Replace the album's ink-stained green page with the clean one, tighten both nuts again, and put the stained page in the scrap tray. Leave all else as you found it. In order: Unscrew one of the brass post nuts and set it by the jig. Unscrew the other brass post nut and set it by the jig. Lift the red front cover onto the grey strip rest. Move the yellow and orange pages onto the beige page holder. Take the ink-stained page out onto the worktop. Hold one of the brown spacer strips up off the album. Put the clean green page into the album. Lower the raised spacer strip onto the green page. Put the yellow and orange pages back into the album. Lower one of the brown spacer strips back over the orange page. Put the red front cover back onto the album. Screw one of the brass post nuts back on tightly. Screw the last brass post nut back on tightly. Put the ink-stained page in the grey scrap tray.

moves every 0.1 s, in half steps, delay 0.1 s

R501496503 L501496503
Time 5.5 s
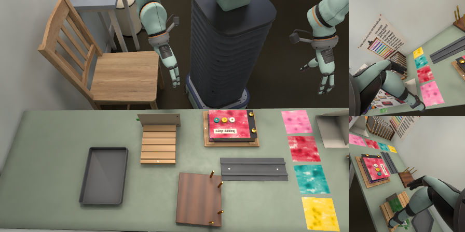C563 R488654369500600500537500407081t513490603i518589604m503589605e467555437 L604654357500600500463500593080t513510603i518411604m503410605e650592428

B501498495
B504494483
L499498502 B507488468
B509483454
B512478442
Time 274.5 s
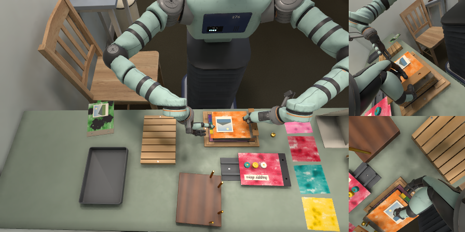C563 R520696332590543498457590501051t513508605i520571606m505571606e438648386 L566700342503598519600497496009t515477591i515447592m505463555e642651379

L501500503502500501500
hold
hold
L499500502503500499500
L499504502505500498500
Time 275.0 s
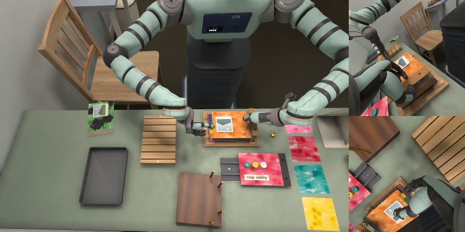C563 R520696332590543498457590501051t513508605i520571606m505571606e438648386 L566701343502598522600499495009t515477591i515447592m505463555e642652379

hold
hold
hold
L501502503
L500506504
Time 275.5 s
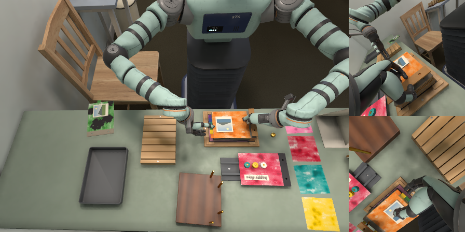C563 R520696332590543498457590501051t513508605i520571606m505571606e438648386 L566702343503597524600498495009t515477591i515447592m505463555e641652378

L500508504
L499510502e493502496
L499512502
L501512503
hold
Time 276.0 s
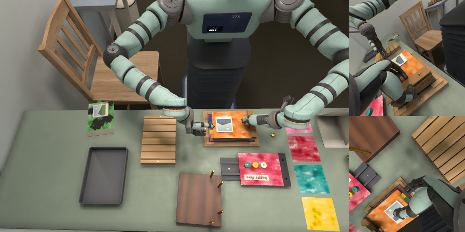C563 R520696332590543498457590501051t513508605i520571606m505571606e438648386 L566706343503597524600498495009t515477591i515447592m505463555e640653378

Lt499497499
hold
hold
Lt500499499i501502499
Lt501500500i500499500
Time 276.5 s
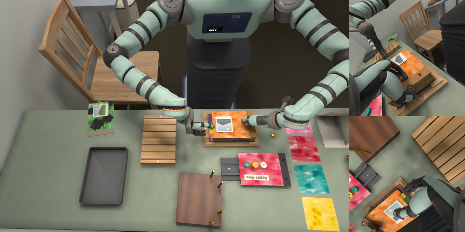C563 R520696332590543498457590501051t513508605i520571606m505571606e438648386 L566706343503597524600498495009t515477591i515447592m505463555e640654378

Lt500501500
Lt500502500i500498500
Lt499505500i499494500m500500502
Lt499507500i499491499m500501504
Lt499505500m500500505
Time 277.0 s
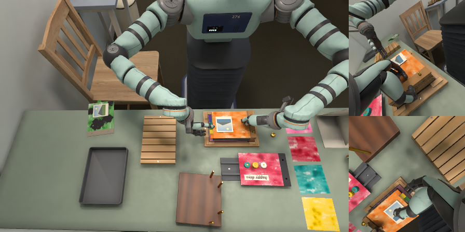C563 R520696332590543498457590501051t513508605i520571606m505571606e438648386 L566706343503597524600498495015t515480591i514443592m505463556e640654378

Lt499502499m500500504
Li500499500m500500503
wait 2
Lm500500501
L501490503
L501474503
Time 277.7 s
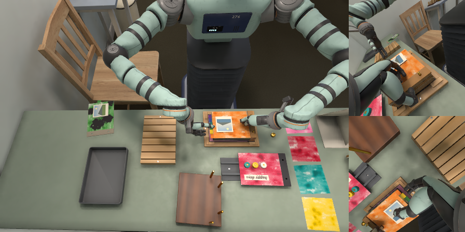C563 R520696332590543498457590501051t513508605i520571606m505571606e438648386 L566706343503597524600498495020t513484590i514438591m505463562e640654378

L501458498498498499500
L502448492498490499500
L505452482495472497500t500502500i499498500
L510466467491452495500
L515478454489438495500t500503500i500497500
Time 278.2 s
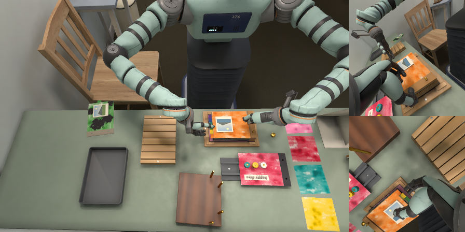C563 R520696332590543498457590501051t513508605i520571606m505571606e438648386 L566696340502597522600497506021t513484590i514437591m505463562e642648379

L515486445488428494500i500498500
L516490443488422492500t499503500i500496500e504456506
L516488443487420491500
L514488442484420492500t499504501i499496500
L514490442484420492500
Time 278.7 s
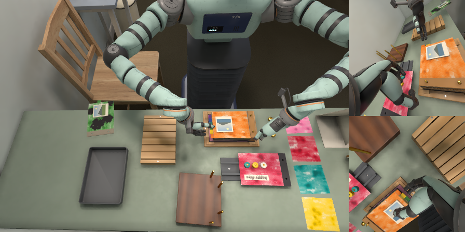C563 R520696332590543498457590501051t513508605i520571606m505571606e438648386 L571693325497599512573494568027t513488590i513433591m505463562e645637382

L512500441488420492500t500503501i499498501
L509510439490418493500
L504522444492422494500i500499501
L502534449494430495500
L500534462495446497500
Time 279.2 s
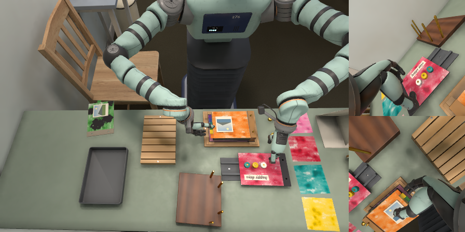C563 R520696332590543498457590501051t513508605i520571606m505571606e438648386 L574695308499600502507498600032t512492591i512430592m505463562e633631376

L499524475496464498500
L501512489498480499500
hold
hold
L501498503
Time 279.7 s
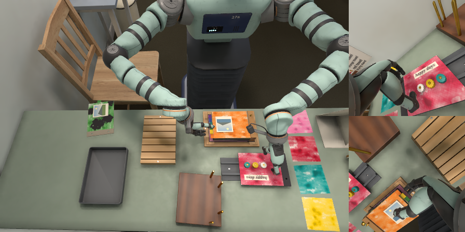C563 R520696332590543498457590501051t513508605i520571606m505571606e438648386 L573701301499600500477500597033t512492591i513429593m505463562e623635372

R501498503
Lt500501501i500499501
Lt501503506i501495507m499500510
Lt503509511i503488512m499490528
Lt500515511i504485510m499465540
Lt500515506i506489505m501453533
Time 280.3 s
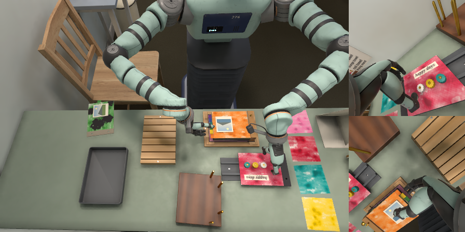C563 R520696333590543498457590501051t513508605i520571606m505571606e438648386 L573701301500600499477500597040t514495597i513423600m504463574e623635372

Lt499509501m501457515
Lt499504499i503499500m501475502
Lm501489499
hold
hold
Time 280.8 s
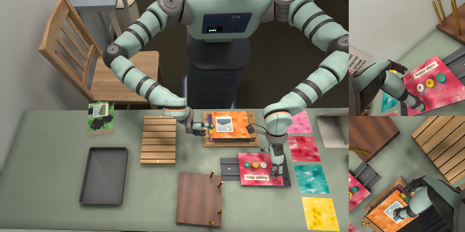C563 R520696333590543498457590501051t513508605i520571606m505571606e438648386 L573701301500600499477500597080t513510603i519412605m505412605e623635372

hold
L501508503t500490501i501505501m500506500
L501522503t500484501i500511501m500511500
L499530502500502500500t500485501i500513501m500512500
L499534502501504498500t500488500i500511500m500512500
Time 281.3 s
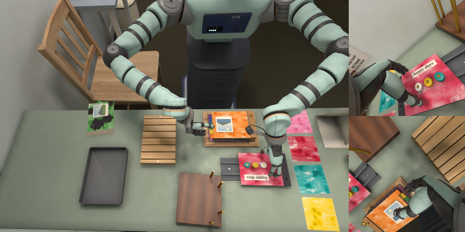C563 R520696333590543498457590501051t513508605i520571606m505571606e438648386 L573705301500600500477500597068t513499604i520420606m506418605e623636371

L500530504t500488500i500510500m500512500
L500522504t500494500i500503500m500505500
L501516503t500494500i500503500m500505500
L501512503t500496500i500503500m500505500
L501506503
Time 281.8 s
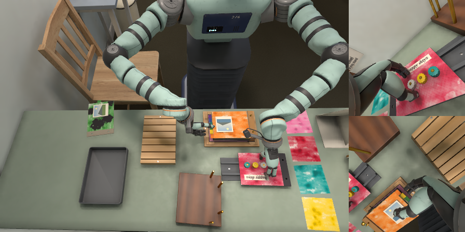C563 R520696333590543498457590501051t513508605i520571606m505571606e438648386 L573712301501600500478500598044t512487605i520430606m506430605e622641371

Lt500497500i500504500m500505500
Lt500496500m500505500
Li500505500m500505500
Lt500496500m500505500
Lt500495500i500505500m500505500
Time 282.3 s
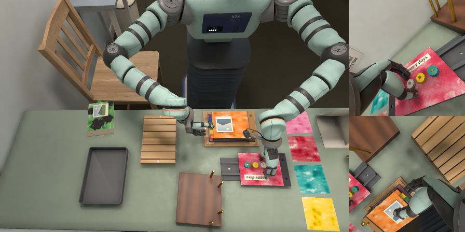C563 R520696333590543498457590501051t513508605i520571606m505571606e438648386 L573713301501600500478500598035t512484605i520433606m506438605e621642370

Li500506500m500505500
Lt500495500i500506500m500505500
Lt500495500i500507500m500505500
Lt500494500i500507500m500505500
Lt500494500i500508500m500506500
